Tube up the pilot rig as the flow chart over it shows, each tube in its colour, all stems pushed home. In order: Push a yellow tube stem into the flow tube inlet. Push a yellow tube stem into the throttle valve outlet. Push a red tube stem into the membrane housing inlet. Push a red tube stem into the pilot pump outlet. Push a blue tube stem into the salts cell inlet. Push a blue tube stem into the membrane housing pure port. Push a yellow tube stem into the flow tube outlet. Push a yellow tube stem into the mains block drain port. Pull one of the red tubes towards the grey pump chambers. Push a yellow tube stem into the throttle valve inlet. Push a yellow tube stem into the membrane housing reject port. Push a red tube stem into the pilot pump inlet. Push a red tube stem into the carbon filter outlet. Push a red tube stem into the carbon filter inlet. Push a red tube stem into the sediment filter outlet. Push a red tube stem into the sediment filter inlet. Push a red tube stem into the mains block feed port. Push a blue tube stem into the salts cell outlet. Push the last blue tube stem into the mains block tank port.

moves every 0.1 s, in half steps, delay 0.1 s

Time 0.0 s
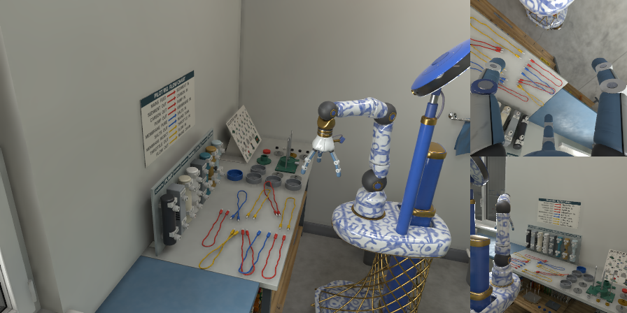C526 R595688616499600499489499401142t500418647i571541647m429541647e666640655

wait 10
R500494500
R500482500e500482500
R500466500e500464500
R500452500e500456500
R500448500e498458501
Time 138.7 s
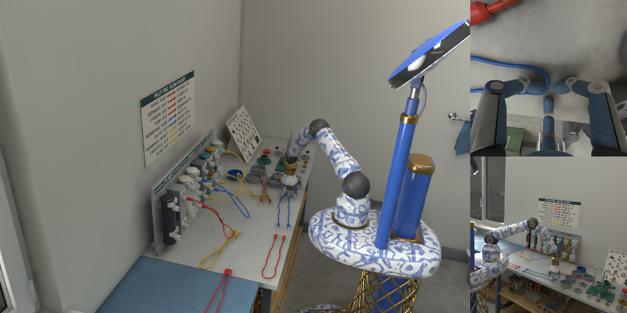C526 R582793732500600500558500582023t500479632i516510632m484509632e605670682

hold
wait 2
R500496500
R500492500
R500488500
R500486500
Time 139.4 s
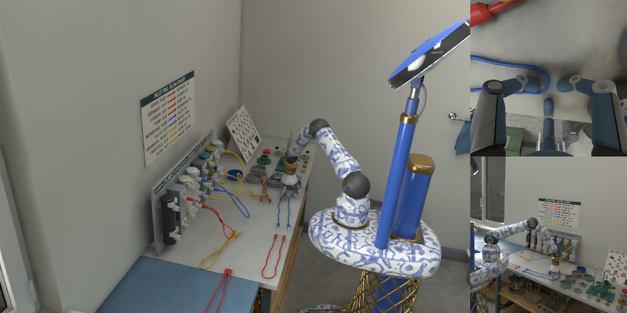C526 R582792732500600500558500582029t500477633i519511632m481511632e605669682

R500482500
R501476498
R499468498
R500460500e512474490
R493444490502496499500
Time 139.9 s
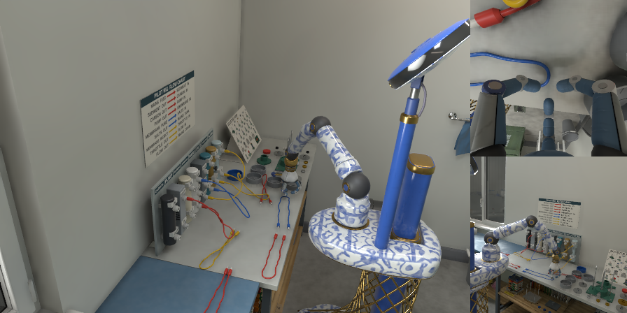C526 R582786732500600500558500582029t500477633i519511632m481511632e605665680

R479428471502486501500
R458428446503470503500
R441444424503456503500
R431458410503450503500
R425464404505448503500
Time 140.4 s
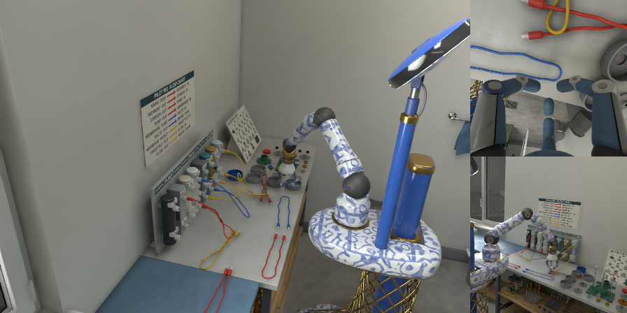C526 R574770721498600503540499592029t500478633i519511632m481511632e606650669

R425466404505446503500
R425466404505446503500
R425466404507446502500e491470450
R427466403509448501500
R427466405507448502500
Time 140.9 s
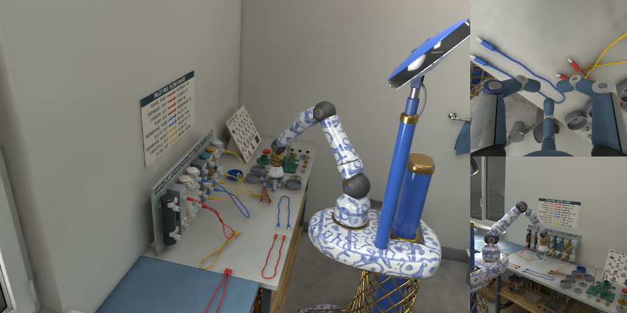C526 R554760695493600507491493599029t500478633i519511632m481511632e602640654

R425466404507448502500
R425468406508448500500
R425468404510446499500
R425466406511448501500
R427466405510448499500
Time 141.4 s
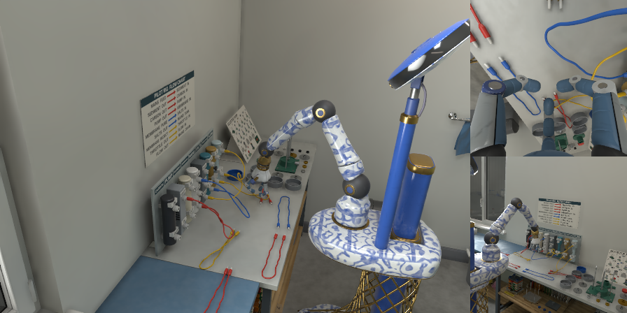C526 R533751669488599511445484582029t500478633i519511632m481511632e598635641

R425474404512448498500
R422488402512448498500e463512476
R436524419510456499500
R454572445506468500500
R474606470504482501500
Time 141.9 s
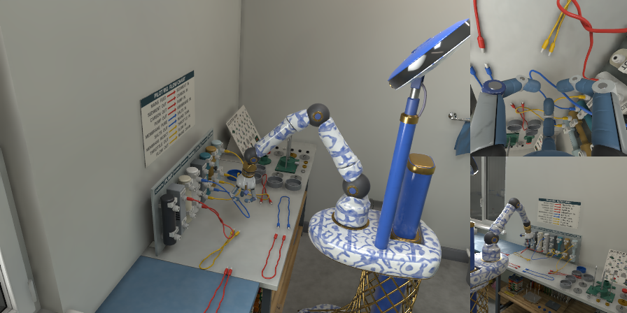C526 R514748644484598515414479546029t500478633i519511632m481511632e589637633

R490620488
R500614500
R503600503
R501582504
R503564503
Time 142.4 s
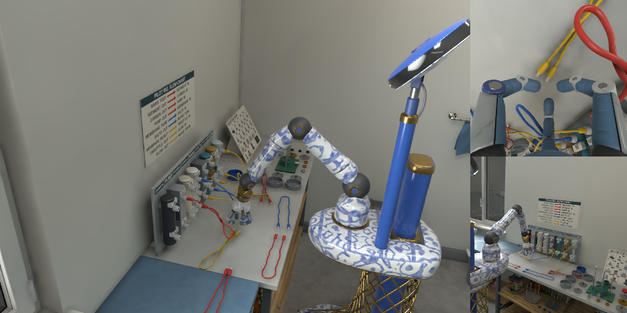C526 R511777639483597516410478539029t500478633i520511632m481511632e571651631

R503540503
R502516501
hold
R500500500
hold
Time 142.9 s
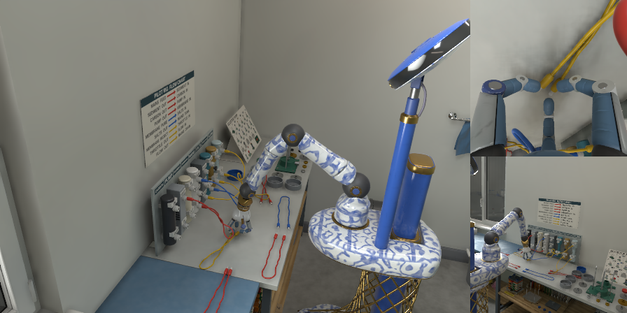C526 R511786640482597516411477539029t500478633i520511632m481511632e567657629

R499502498498498501500
R499502496494494502500
R496506495492492502500
R494506495493490504500
R496506495493490504500
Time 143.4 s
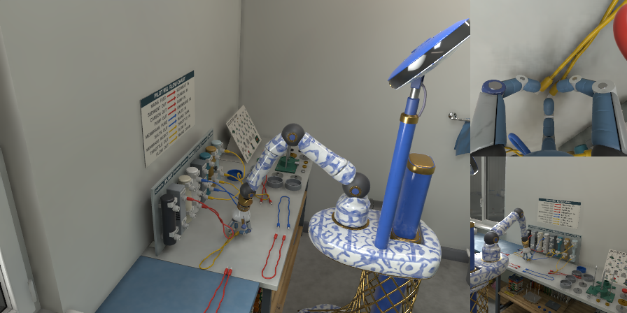C526 R510788639481597511409478536029t500478633i520511632m481511632e567658632

R498508494492490502500
R496510495492492502500
R498510499
R500510500
R500510500
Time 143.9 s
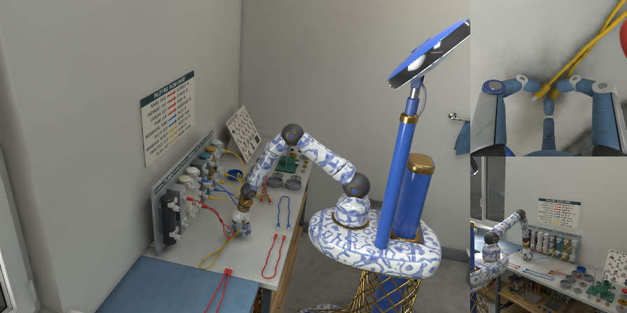C526 R509790638478597505408478531029t500478633i520511632m481511632e567660637

R500510500
R500508500
R500498500
Rm499500502
hold
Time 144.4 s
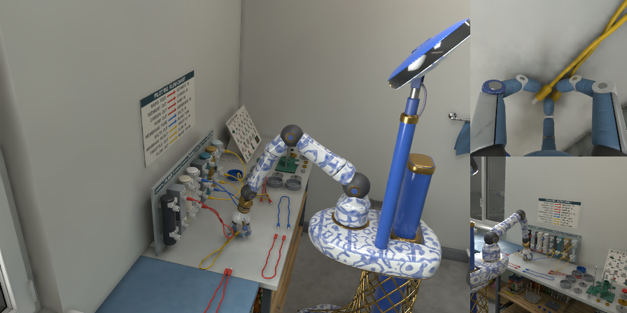C526 R509791638478597505408477531029t500478633i520511632m481511632e567661637

hold
hold
hold
hold
R500496500
R500492500
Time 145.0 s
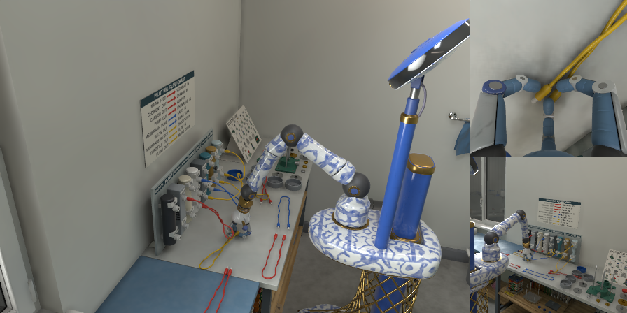C526 R509791638478597505408477531029t500477633i520511632m481511633e567661637

R502490499502502499500
R502492501503512495500
R503496503505520490500
R504500505507524488500
R506500505507524488500
